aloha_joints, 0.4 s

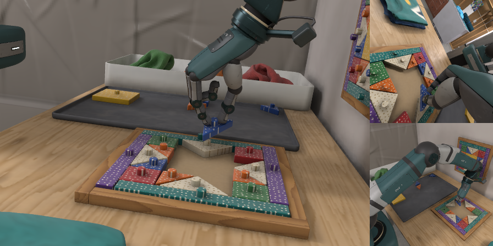R joints 9 53 68 89 154, 588 -81 879, 11 25 -96, -96 -20 -17, 2, tips 16 34 124, 16 58 125, 6 44 68. Torso joints 591. Base. Camera 586 -661 1033, -7 96 -28, 99 10 9
[0.155, 0.924, 1.178, 1.560, 2.686, 0.02, 0.016, 0.034, 0.124, 0.016, 0.058, 0.125, 0.006, 0.044, 0.068, 0.591, 0.000, 0.000, 0.000]

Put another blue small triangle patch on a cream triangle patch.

[0.198, 1.088, 1.012, 1.708, 2.990, 0.00, 0.015, 0.037, 0.123, 0.017, 0.054, 0.125, 0.006, 0.044, 0.068, 0.591, 0.000, 0.000, 0.000]
